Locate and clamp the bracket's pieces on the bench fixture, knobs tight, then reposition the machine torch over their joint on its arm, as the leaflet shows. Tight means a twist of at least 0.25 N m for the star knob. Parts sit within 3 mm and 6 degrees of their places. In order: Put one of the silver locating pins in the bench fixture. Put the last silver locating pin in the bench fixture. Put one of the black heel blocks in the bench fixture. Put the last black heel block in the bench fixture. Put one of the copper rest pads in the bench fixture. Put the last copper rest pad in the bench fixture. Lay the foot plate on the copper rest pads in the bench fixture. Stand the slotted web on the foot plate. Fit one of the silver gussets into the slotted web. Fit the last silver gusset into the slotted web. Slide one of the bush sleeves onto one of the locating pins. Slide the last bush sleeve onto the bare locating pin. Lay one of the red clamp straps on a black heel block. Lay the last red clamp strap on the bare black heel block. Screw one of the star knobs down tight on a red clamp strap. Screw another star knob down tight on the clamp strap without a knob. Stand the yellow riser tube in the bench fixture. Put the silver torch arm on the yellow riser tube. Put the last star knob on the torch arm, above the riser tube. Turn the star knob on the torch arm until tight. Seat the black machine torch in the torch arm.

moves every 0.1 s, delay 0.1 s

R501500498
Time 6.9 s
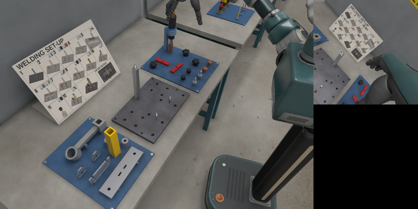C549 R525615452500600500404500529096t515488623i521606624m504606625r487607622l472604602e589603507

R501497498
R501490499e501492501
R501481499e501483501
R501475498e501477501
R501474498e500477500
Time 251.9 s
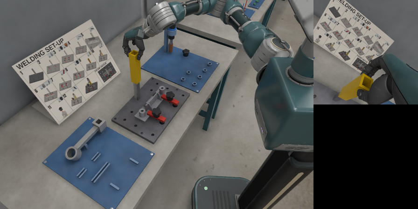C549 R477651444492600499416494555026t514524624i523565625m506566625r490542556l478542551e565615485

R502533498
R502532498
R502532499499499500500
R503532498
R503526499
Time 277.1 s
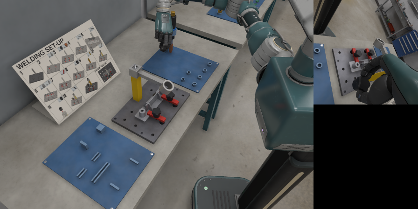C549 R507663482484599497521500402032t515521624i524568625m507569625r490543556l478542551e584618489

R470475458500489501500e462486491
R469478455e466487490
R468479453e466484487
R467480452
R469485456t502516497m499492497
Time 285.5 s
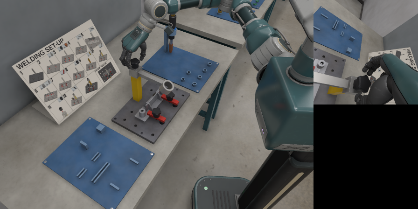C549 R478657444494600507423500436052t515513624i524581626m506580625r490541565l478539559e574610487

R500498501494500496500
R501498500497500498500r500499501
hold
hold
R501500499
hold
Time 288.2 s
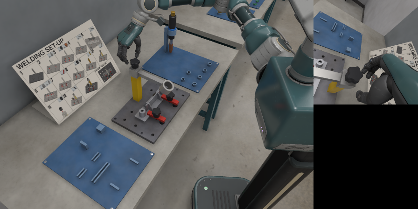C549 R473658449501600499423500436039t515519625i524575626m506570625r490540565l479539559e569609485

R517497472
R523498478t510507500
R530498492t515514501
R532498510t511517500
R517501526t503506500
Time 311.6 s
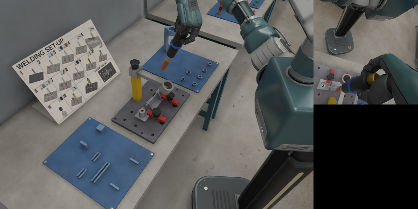C549 R522614423467592521557537427029t515524624i524569626m505568626r490542556l478542551e565598482

R525506467508484499500
R520508473507487499500e487486489
R512506484504493499500
Rt502533488r500501499
hold
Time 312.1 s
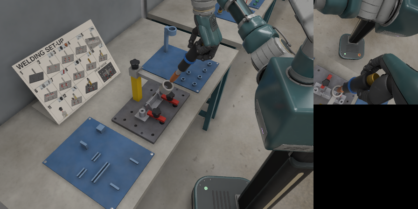C549 R532617409463590524573545448029t515524624i524569626m505568625r490542556l478542551e557591476

R501498500500500501500
hold
R501499498
R500505498501499500500
R499510498502498500500
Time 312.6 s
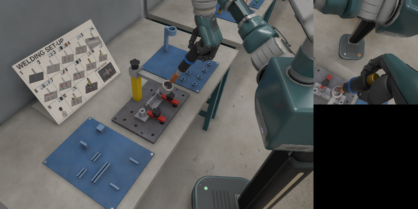C549 R532618409462590524573545448029t514524624i524569626m505568626r490543556l478542551e557592476

R500508499
R501502498501499501500
hold
R502497498
hold
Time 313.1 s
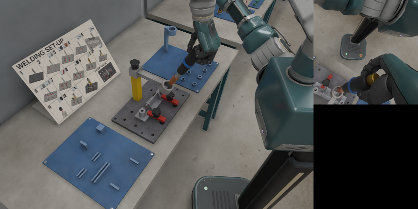C549 R532621409462589525574545451029t514524624i524569626m505568626r490543556l478542551e556593476

hold
R501498499
hold
R502498499
hold
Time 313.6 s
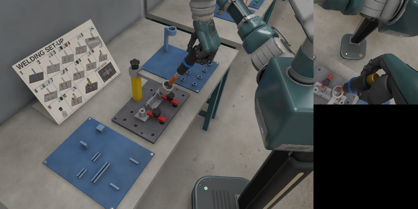C549 R531621409462589525574545451029t514524624i524569626m505568626r490543556l478542551e556593476

hold
hold
R500501500
R498505502
R496510503499500500500
R495514503
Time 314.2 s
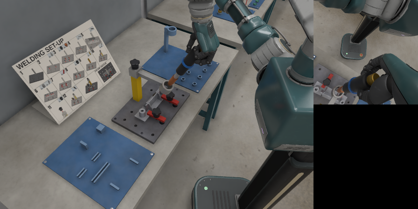C549 R531623410462589525574545451029t514524624i524569626m505568626r490543556l478542551e557594477

R494520504
R492524506
R491526506
R491526505e505513506
R492522503e504509504
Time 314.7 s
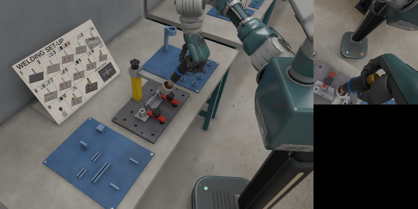C549 R526636414463590524575544450029t514524624i524569626m505568626r490543556l478542551e558601479

R493516501e503506503
R497507500t504533488
R500501499
hold
hold
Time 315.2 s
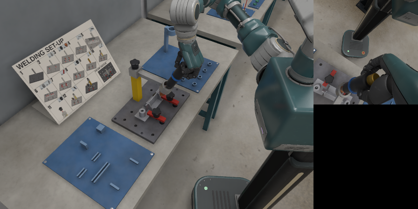C549 R523642415462590524575544450029t514524624i524569626m505568626r490543556l478542551e559604480

R501498499501500501500
R500498500
R499500500501500501500
R498502499
R498503499
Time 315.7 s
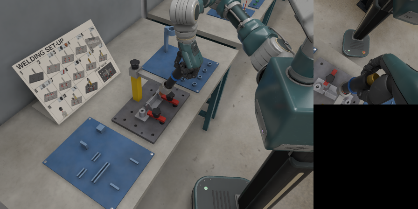C549 R522643415462589524574545451029t514524624i524569626m505568625r490543556l478542551e559604480

R499503500
R500503500
R500503500
R500503501
R500503501
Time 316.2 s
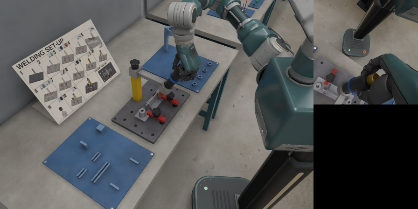C549 R521645416462589524574545451029t514524624i524569626m505568625r490543556l478542551e558605481

R500504500
R499504500
R498503500
R499502500
R500502499
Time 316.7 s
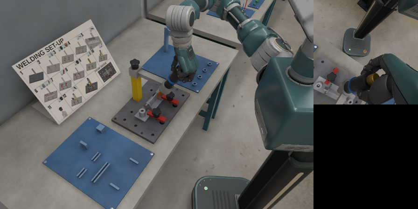C549 R520648417462589524574545451029t514524624i524569626m505568625r490543556l478542551e559607481

R500503500
R500503500
R500503500
R500503500
R499504500
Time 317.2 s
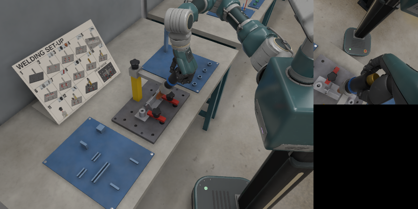C549 R519651418462589524574545451029t514524624i524569626m505568625r490543556l478542551e559608481

R498504500
R498503500
R499502499
R499503499
R500503500
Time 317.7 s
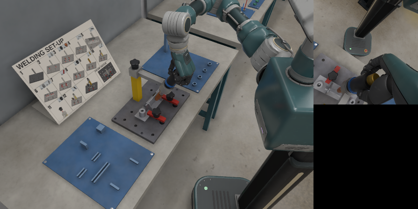C549 R518654418462589524574545451029t514524624i524569626m505568625r490543556l478542551e559609482

R500502500
R500502500
R499504500
R499504501
R499503501
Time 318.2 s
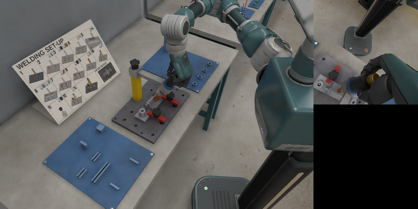C549 R517657419462589524574545451029t514524624i524569626m505568625r490543556l478542551e559610482

R499501500
hold
hold
R501498499
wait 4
Ri497480494
hold
hold
R501499499500500500500t503527491i498484495m500486495
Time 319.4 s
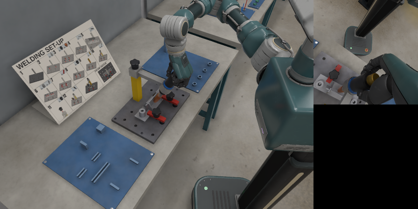C549 R516658419462589524574545451029t514524624i523569626m505568625r490543556l478542551e559611482

Rt501511498i499494499m500494499
Rt500499500i500501500m500501500
Rt500499500i500501500m500501500
Rt500499500i500502500m500502500
Rt500498500i500502500m500502500
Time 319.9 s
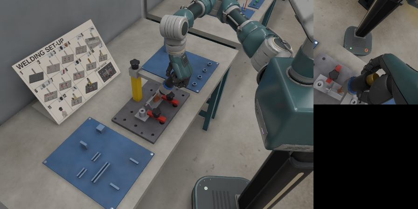C549 R516657419462589524574545450035t514522624i524572626m505571626r490543556l478542551e559611482

Rt500495500i500504500m500504500r500500501l500500501
Rt500491500i500510499m501510499r500498504l500499504
Rt501490500i500512499m501512499r500499504l500499503
Ri500507500m501508500r500498506l501498505
Ri500502500l500500503
Rt500499500i500499500r500500504l500500503
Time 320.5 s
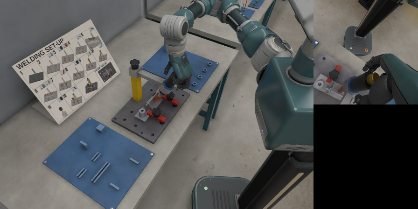C549 R516657419462589524574545451057t515511624i524584625m506583625r490541561l478540555e559611482

R502499498m500499500r500500502l500500502
R504493496r500500502
R507484494r500500502
R510475491r500500502l501500501
R511470490500501500500
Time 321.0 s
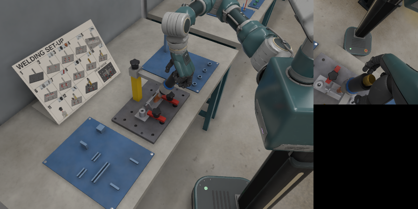C549 R518653418462589524574545451057t515511624i524582625m506583626r490541565l478540558e559610482

R510470495496507498500
R507472503490514496500l500499501
R505473512486521494500
R502472517485526493500
R501473519485528491500
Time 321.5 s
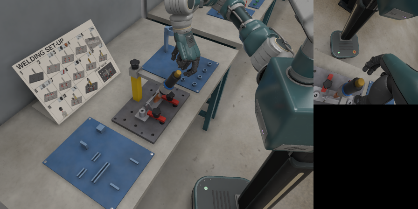C549 R522638419472594518563532429057t515511624i524582625m506582626r490540566l478539560e564608484

R500474519486528490500
R500476518488527490500
R499476517490526490500
R500480513492522491500
R500485507495516493500
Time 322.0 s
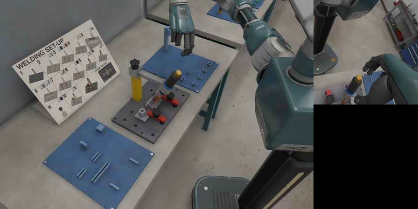C549 R522626429495600503524504403057t515511624i524582625m506582626r490540566l478539560e576611487

R501492502498508496500
R501496499
hold
R501500499500500501500
R501500499
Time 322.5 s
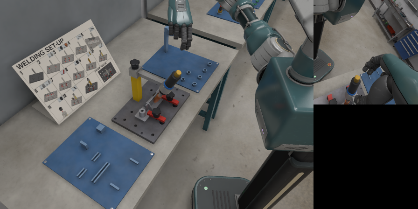C549 R523623430500600500513500401057t515511624i524582625m506582626r490540566l478539560e578612488

hold
hold
hold
hold
hold
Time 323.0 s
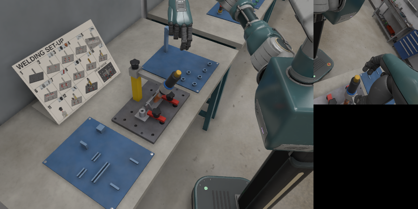C549 R522623430500600500513500401057t515511624i524582625m506582626r490540566l478539560e578612488

hold
hold
hold
hold
hold
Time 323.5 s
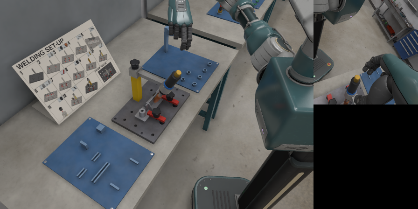C549 R523623430500600500513500401057t515511624i524582625m506582626r490540566l478539560e578612488

done
